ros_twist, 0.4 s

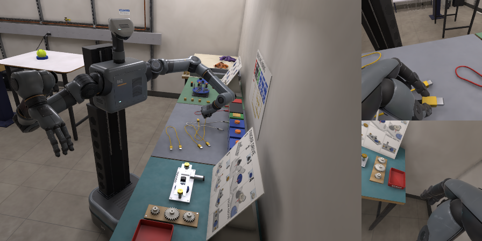R 370 -526 316, 0 0 -100, 100 0 0, 96, tips 17 -13 122, 29 106 123, 6 107 125, -18 107 121. L 358 457 58, -19 46 -86, 82 57 12, 2, tips 17 -33 124, 24 -58 125, 6 -45 63, -14 -43 56. Base. Camera 1128 -827 789, -54 70 -46, 78 63 4

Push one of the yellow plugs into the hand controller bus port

right_twist: {linear: {x: 0.000, y: 0.000, z: 0.000}, angular: {x: 0.00, y: 0.00, z: 0.00}}
right_gripper: {position: 0.096}
right_thumb: {thumb_x: 0.000, thumb_y: 0.000, thumb_z: 0.000}
right_index: {index_x: 0.000, index_y: 0.000, index_z: 0.000}
right_middle: {middle_x: 0.000, middle_y: 0.000, middle_z: 0.000}
right_ring: {ring_x: 0.000, ring_y: 0.000, ring_z: 0.000}
left_twist: {linear: {x: 0.009, y: 0.052, z: 0.030}, angular: {x: -0.01, y: -0.01, z: -1.06}}
left_gripper: {position: 0.000}
left_thumb: {thumb_x: -0.002, thumb_y: -0.001, thumb_z: -0.003}
left_index: {index_x: 0.000, index_y: 0.000, index_z: 0.000}
left_middle: {middle_x: 0.000, middle_y: 0.000, middle_z: 0.000}
left_ring: {ring_x: 0.000, ring_y: 0.000, ring_z: 0.000}
cmd_vel: {linear: {x: 0.000, y: 0.000}, angular: {z: 0.000}}
